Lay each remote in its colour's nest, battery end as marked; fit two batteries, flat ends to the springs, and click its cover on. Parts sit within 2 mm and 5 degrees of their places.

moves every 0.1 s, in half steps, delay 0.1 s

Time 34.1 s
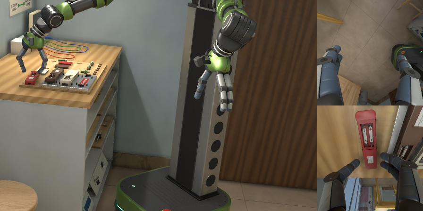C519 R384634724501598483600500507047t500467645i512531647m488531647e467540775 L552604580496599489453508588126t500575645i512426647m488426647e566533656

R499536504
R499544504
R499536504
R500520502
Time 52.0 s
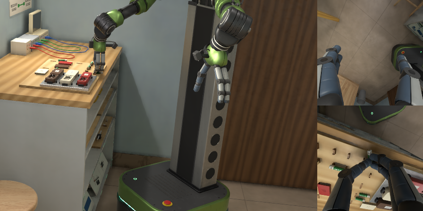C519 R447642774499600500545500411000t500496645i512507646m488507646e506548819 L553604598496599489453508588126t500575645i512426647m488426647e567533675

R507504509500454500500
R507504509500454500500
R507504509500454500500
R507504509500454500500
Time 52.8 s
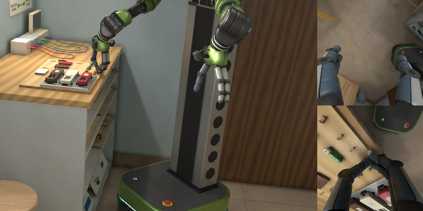C519 R448642776499600500585501447000t500496645i512507646m488507646e512547827 L553604598496599489453508588126t500575645i512426647m488426647e567533675

R506504511500454500500
R506504513500456500500
R504504513500456500500
R504504513500458500500
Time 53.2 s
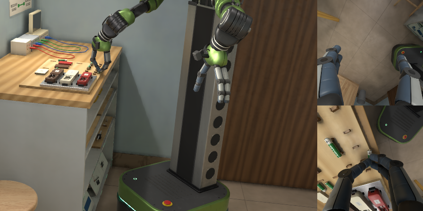C519 R449642777499600500596500472000t500496645i512507647m488507646e516546831 L553604598496599489453508588126t500575645i512426647m488426647e567533675

R502504511500466500500
R502504511500476500500
R501504508500484500500
R501504508500488500500
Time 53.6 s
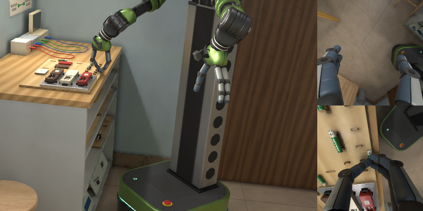C519 R449642778499600500600500491000t500496645i512507646m488507646e519545833 L553604598496599489453508588126t500575645i512426647m488426647e567533675

R501504506500492500500
hold
R501500506
R503496507m500497499
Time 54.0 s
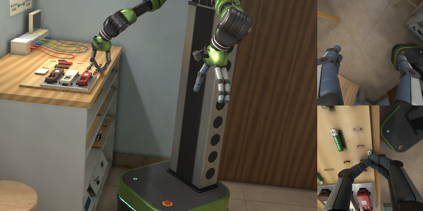C519 R449642778499600500600501495000t500496645i512507646m488507646e519545833 L553604598496599489453508588126t500575645i512426647m488426647e567533675

R503494507501500506500t500499499i500499499m500500499
R505492507501500516500t500491501i500507500m500507500
R507492507502500527500t500485502i500512501m500512501
R509492508501500531500t500486501
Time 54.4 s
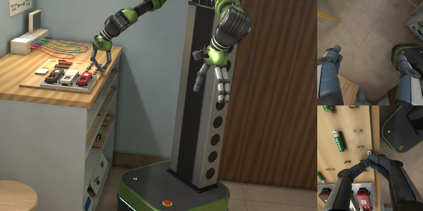C519 R450641779494600501600506495001t500491645i512509646m488509646e520544836 L553604598496599489453508588126t500575645i512426647m488426647e567533675

R509492510501500529500
R508492511500500524500i500503500
R505494509499500516500
hold
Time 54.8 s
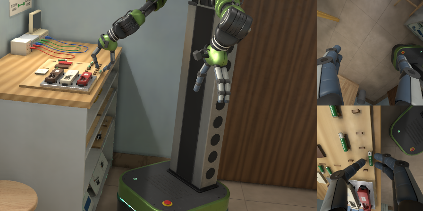C519 R451639780477597501597523495021t500480645i512518647m488518647e518543842 L553604599496599489453508588126t500575645i512426647m488426647e567533675

hold
hold
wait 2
R500502502
hold
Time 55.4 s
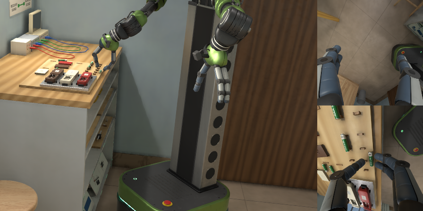C519 R451639781475597501597525495021t500480645i512518647m488518647e518543842 L553604598496599489453508588126t500575645i512426647m488426647e567533675

R500502502
hold
hold
R502512502
R502524502
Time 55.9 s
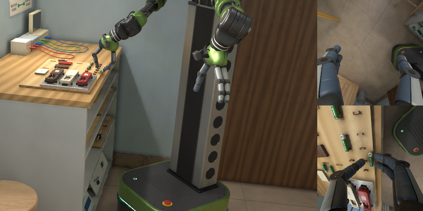C519 R451640781475597501597525495021t500480645i512518647m488518647e518543842 L553604598496599489453508588126t500575645i512426647m488426647e567533675

R500526502
R500520502
hold
hold
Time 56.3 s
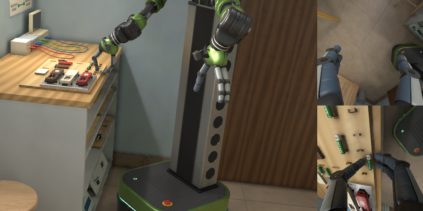C519 R451644781475597501597525495021t500480645i512518647m488518647e517544840 L553604598496599489453508588126t500575645i512426647m488426647e567533675

hold
Rt500504500i500495500m500495500
Rm500494500
Rt500504500i500495500
Rt500504501i500494500m500494500
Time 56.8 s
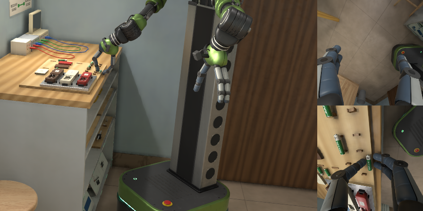C519 R451644781475597501597525495013t500484645i512514647m488513647e517544840 L553604598496599489453508588126t500575645i512426647m488426647e567533675

Rt500504501i500495500m500494500
Rt500505500i500494500m500494500
Rt500502499i500499499m500498499
Rt500505498i500496498m500496498
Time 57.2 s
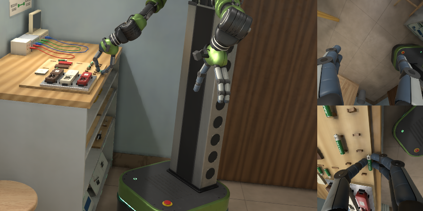C519 R451644781475597501597525495007t500486646i512511647m488510648e517544840 L553604598496599489453508588126t500575645i512426647m488426647e567533675

Rt500508496i500494497m500493496
Rt500511495i500492496m500491496
Rt500510496i500492497
hold
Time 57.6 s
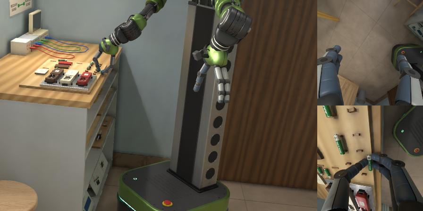C519 R451644781476597501597525495005t500488645i512510646m488510647e517544840 L553604598496599489453508588126t500575645i512426647m488426647e567533675

hold
R500484502
R498468498
R494450475493498503500
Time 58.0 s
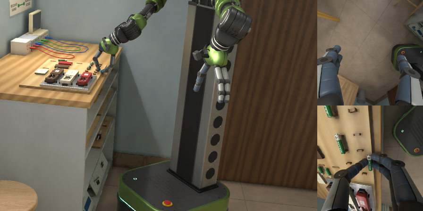C519 R451641780475597501597525495005t500488645i512510647m488510647e517543841 L553604598496599489453508588126t500575645i512426647m488426647e567533675

R491440446487498506500
R484442414480496509500
R479450393476496510500
R475462380479496505500
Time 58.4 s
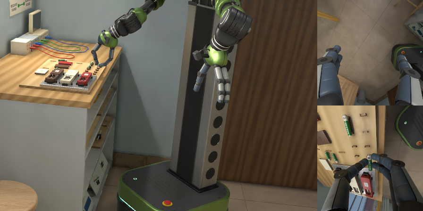C519 R448632767471595491596528494005t500488645i512510647m488510647e514544840 L553604599496599489453508588126t500575645i512426647m488426647e567533675

R474470374488498496500
R473478378504500487500
R476482387522502479500
R479488403532502475500
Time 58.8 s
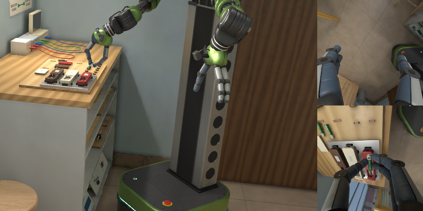C519 R444628745476597491597523494005t500488645i512510647m488510647e506548824 L553604598496599488453508588126t500575645i512426647m488426647e567533675

R483492420537502474500
R484496435538502476500
R487500441540502476500
R488502447540504478500
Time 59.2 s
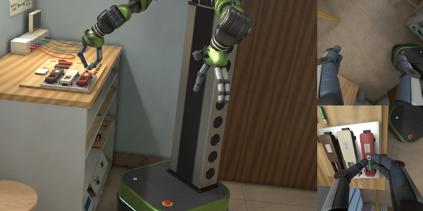C519 R441627731493598518600508497005t500488645i512510647m488510647e496547800 L553604598496599488453508588126t500575645i512426647m488426647e567533675

R489506454538504480500
R493514468529502484500
R495522481518500491500
R499520494
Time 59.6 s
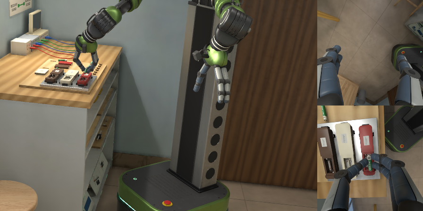C519 R440630726501594534600500496005t500488645i512510647m488510647e487540779 L553604598496599489453508588126t500575645i512426647m488426647e567533675

hold
hold
hold
hold
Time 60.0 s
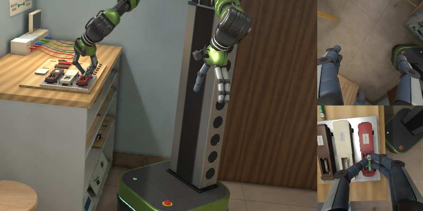C519 R440631725501594534600500496005t500488645i512510647m488510647e486539777 L553604599496599488453508588126t500575645i512426647m488426647e567533675

R500508502
R500516502
R500518502
R502514502500500500500
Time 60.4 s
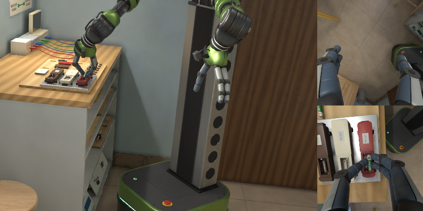C519 R440634725501594534600500496005t500488645i512510647m488510647e486539776 L553604598496599489453508588126t500575645i512426647m488426647e567533675

R502508502
Rt500506498i500494498m500493498
Rt500502499i500498499m500498499
Rt500499500i500501500m500501500
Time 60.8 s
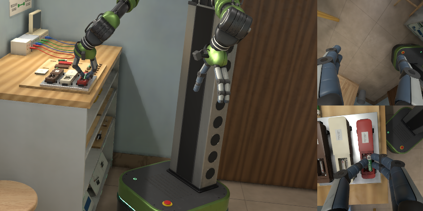C519 R440635725501594534600500497006t500487645i512510647m488510647e485538775 L553604598496599489453508588126t500575645i512426647m488426647e567533675

Rt500498500i500502500m500502500
Rt500497500i500503500m500503500
Rt500497500i500504500m500504500
Rt500498500i500504500m500504500
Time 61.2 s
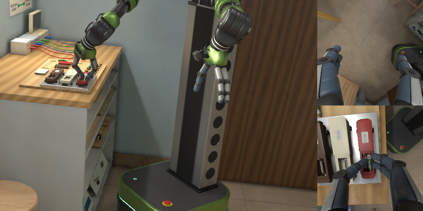C519 R440635725501594534600500497013t500484645i512514647m488514647e485538775 L553604598496599489453508588126t500575645i512426647m488426647e567533675

hold
hold
hold
R494486513501496506500
R486474524502494514500
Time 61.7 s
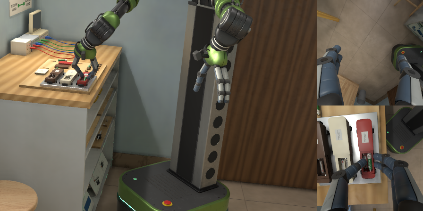C519 R439634726500594535600501497015t500483645i512516647m488516647e486538775 L553604598496599489453508588126t500575645i512426647m488426647e567533675

R482478534500492522500
R480490533500492524500
R486510522
R491520507
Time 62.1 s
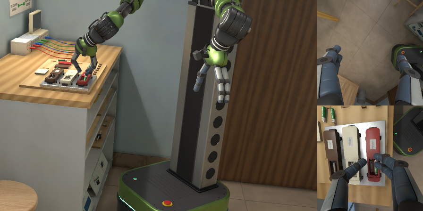C519 R436633731487593534599513502015t500483645i512516647m488515647e489542783 L553603599496599488453508588126t500575645i512426647m488426647e567533675

R496524497
R500522498m500501500
R502516500
R502508502500500502500m500504501
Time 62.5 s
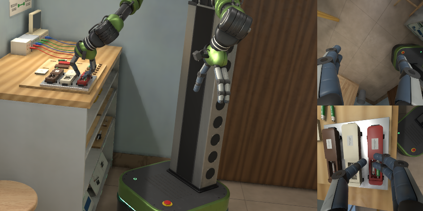C519 R436636730486593535599514502013t500483645i512516647m488512645e488541779 L553604598496599489453508588126t500575645i512426647m488426647e567533675

Rm500506502
Rm500507502
Rm500508503
R501502504m500508503
R499488506498500500500m500509503
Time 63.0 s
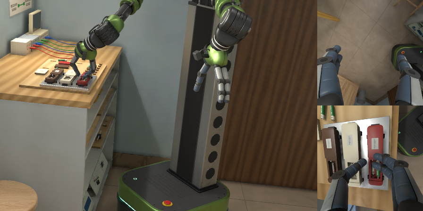C519 R435636730486593535599515502014t500483645i512516647m488512645e488540779 L553604599496599489453508588126t500575645i512426647m488426647e567533675

R498474510494500501500m500509503
R493470521481498503500m500509503
R485476530470496507500m500501500
R479486541462496510500m500496499
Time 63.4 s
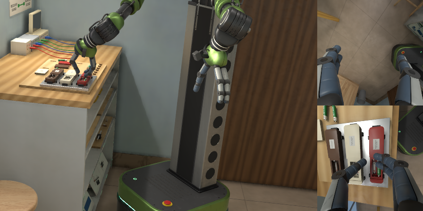C519 R434632731485595528599515502018t500483645i512516647m488521648e491545790 L553604598496599489453508588126t500575645i512426647m488426647e567533675

R474490544460496512500
R472494548459496514500m500496499
R467494551461496516500
R457496566463498516500
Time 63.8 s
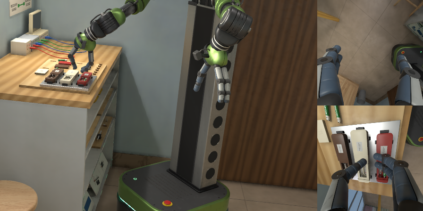C519 R429631739477597501597523499016t500483645i512516647m488517647e498548808 L553604599496599489453508588126t500575645i512426647m488426647e567533675

R446498580469498513500
R438500591483500503500
R432504594499502494500
R435506587509504479500
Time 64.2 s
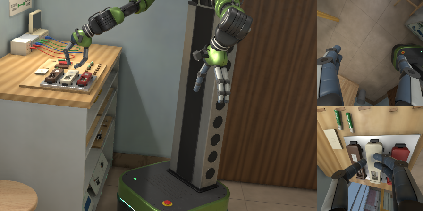C519 R418631753474596489597525496016t500483645i512516647m488516647e504549817 L553603599496599489453508588126t500575645i512426647m488426647e567533675

R441508574515504470500
R450512561516502466500
R457516550512500465500
R472524536508500475500
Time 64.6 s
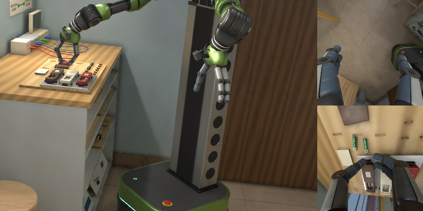C519 R410633764490599497599509496016t500483645i512516647m488516647e497548811 L553604598496599489453508588126t500575645i512426647m488426647e567533675

R486530522505500485500
R496524512
hold
hold
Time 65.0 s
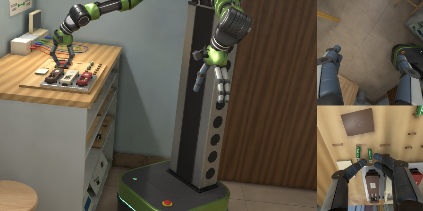C519 R407637767500600500600500496016t500483645i512516647m488516647e493548809 L553604599496599488453508588126t500575645i512426647m488426647e567533675

hold
hold
hold
R500512502t500505500i500495500m500495500
R500522500
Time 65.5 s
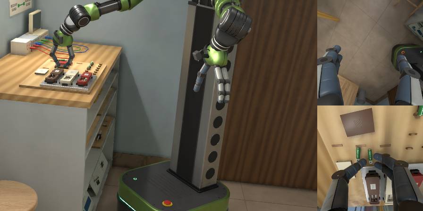C519 R407638767500600500600500496014t500484645i512515647m488515647e492548809 L553604598496599489453508588126t500575645i512426647m488426647e567533675

R500526500t500505500i500495500m500495500
R502522502t500505500i500495500m500495500
Rt500505500i500495500m500495500
Rt500505500i500495500m500495500
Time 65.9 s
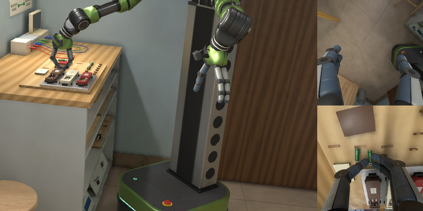C519 R407642767500600500600500496003t500490645i512510647m488510647e491548808 L553604598496599489453508588126t500575645i512426647m488426647e567533675

R500500502t500501500i500499500m500499500
Rt500504498i500496498m500496498
hold
Rt500506498i500494498m500495498
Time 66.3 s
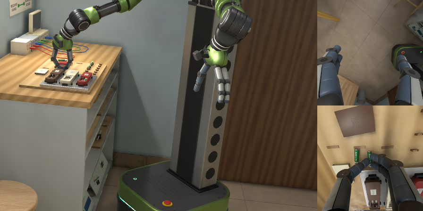C519 R407642767500600500600500496000t500492645i512508647m488508647e491548807 L553604598496599489453508588126t500575645i512426647m488426647e567533675

Rt500505498
R504502503498506500500i500496499m500496499
R510504502498514500500
R518504499498524500500
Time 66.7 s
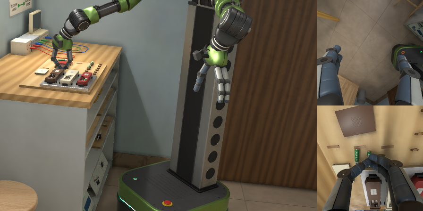C519 R407642767500600500600500494000t500495644i512506646m488506646e491548807 L553604598496599489453508588126t500575645i512426647m488426647e567533675

R529504499500532498500
R535504498500540498500 L500498502
R537504498500544500500
R536504500500546500500
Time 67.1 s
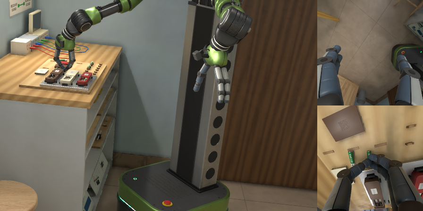C519 R412641766500600499596500471000t500494644i512505646m488505646e492548807 L553604598496599489453508588126t500575645i512426647m488426647e567533675

R536504500500546500500
R536504500500546498500
R537506498500546498500
R537506498500546498500
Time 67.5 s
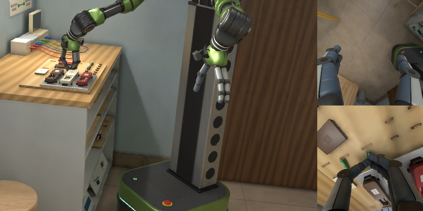C519 R417641765499600499586500449000t500494644i512505646m488505646e492548806 L553604598496599489453508588126t500575645i512426647m488426647e567533675

R539506498500546498500
R541504499500546498500
R541504499500542498500
R541506499500536498500
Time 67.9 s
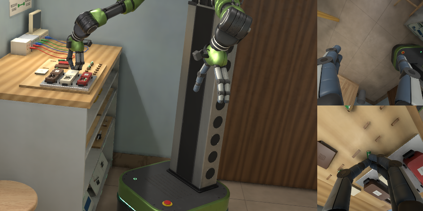C519 R424641764499600499567500426000t500494644i512505646m488505646e492548805 L553604598496599489453508588126t500575645i512426647m488426647e567533675

R541506499500526498500
R543506499
R544504501500506498500
R546504501
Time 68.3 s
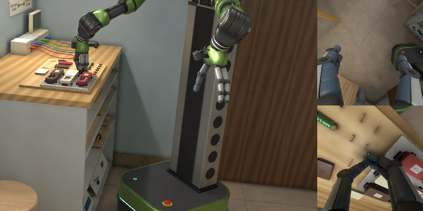C519 R431642763499600500558500419000t500494644i512505646m488505646e494548806 L553604598496599489453508588126t500575645i512426647m488426647e567533675

R544506501
R544506501
R544506503
R542504505500496498500
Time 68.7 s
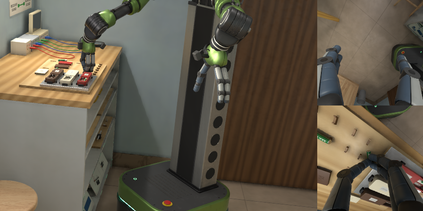C519 R438642763499600500558500418000t500494644i512505646m488505646e498548809 L553604598496599489453508588126t500575645i512426647m488426647e567533675

R539504506500490498500
R536504506498480498500
R531504507498470498500
R525504508500460500500
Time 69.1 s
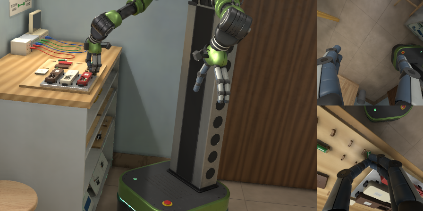C519 R444641763500600500566500425000t500494644i512505646m488505646e501549814 L553604598496599489453508588126t500575645i512426647m488426647e567533675

R519506507500456500500
R515506507500454500500
R513504506500454500500
R511504506500454500500
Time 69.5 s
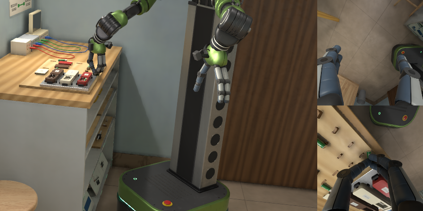C519 R446642764500600500581500442000t500494644i512505646m488505646e505548819 L553604598496599489453508588126t500575645i512426647m488426647e567533675

R511504506500454500500
R509504506500454500500
R507504505500454500500
R507504505500456500500
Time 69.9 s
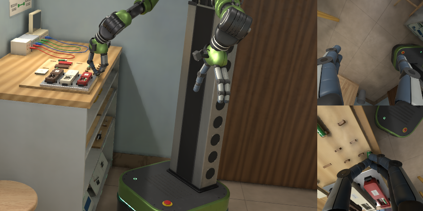C519 R448642764500600500595500470000t500494644i512505646m488505646e508548823 L553604598496599489453508588126t500575645i512426647m488426647e567533675

R505506505500460500500
R505506505498468500500
R503504505498478500500
R503506505500486500500
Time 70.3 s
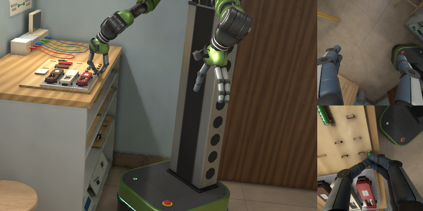C519 R448642764500600500599500488000t500494644i512506646m488505646e510547826 L553604598496599489453508588126t500575645i512426647m488426647e567533675

R501506504500490500500
R501506504500492498500
hold
R501502504
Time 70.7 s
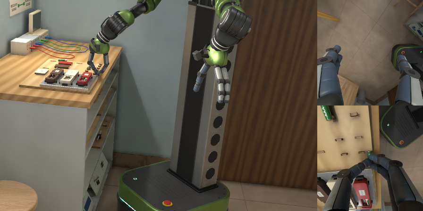C519 R448642764500600500600500494000t500494644i512506646m488505646e510547826 L553604598496599489453508588126t500575645i512426647m488426647e567533675

R501498504
R503496505499500504500t500502499i500498499m500499499
R504492503500500512500t500496500i500504500m500505500
R506492501501500520500t500488501i500511500m500511500
